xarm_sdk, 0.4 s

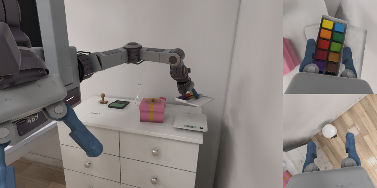R 298 -294 309, 46 -13 -88, -46 -88 -12, 72. L 500 487 171, 38 54 -75, 82 -58 0, 67. Base. Camera 407 -422 432, -17 94 -28, 98 18 1
right.set_servo_cartesian([298.1, -294.2, 308.8, -172.5, -27.8, -31.2])
right.set_gripper_position(850)
left.set_servo_cartesian([500.0, 486.7, 171.0, -179.7, -41.2, 54.7])
left.set_gripper_position(788)
base.move(0.0, 0.0, 0.0)

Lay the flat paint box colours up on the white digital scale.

right.set_servo_cartesian([298.3, -294.0, 308.8, -172.5, -27.9, -31.2])
left.set_servo_cartesian([492.7, 521.9, 126.1, -179.6, -41.1, 66.6])
left.set_gripper_position(678)
base.move(0.1, 0.0, 0.0)
